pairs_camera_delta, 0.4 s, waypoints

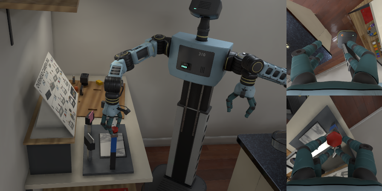R -149 147 1260, -9 88 46, -45 38 -81, 37, tips 19 -26 131, 19 27 131, -19 11 131, -19 -8 131. L 425 66 1214, -9 88 46, -89 -28 37, 60, tips 19 38 131, 19 -38 131, -19 -37 131, -19 38 131. Base. Camera 978, 9 -88 -46

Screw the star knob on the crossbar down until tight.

R: position x=+2 y=-1 z=+3 rotation rx=-1.0 ry=+11.0 rz=+5.8 grip=-11 thumb thumb_x=+0 thumb_y=+7 thumb_z=-2 index index_x=+0 index_y=-11 index_z=-3 middle middle_x=+0 middle_y=-12 middle_z=-5 ring ring_x=+0 ring_y=+11 ring_z=-5 | L: position x=+0 y=+0 z=+0 rotation rx=+0.0 ry=+0.0 rz=+0.0 grip=+1 thumb thumb_x=+0 thumb_y=+0 thumb_z=+0 index index_x=+0 index_y=+1 index_z=+0 middle middle_x=+0 middle_y=+0 middle_z=+0 ring ring_x=+0 ring_y=+0 ring_z=+0 | base forward=+0 left=+0 turn_left=+0.0
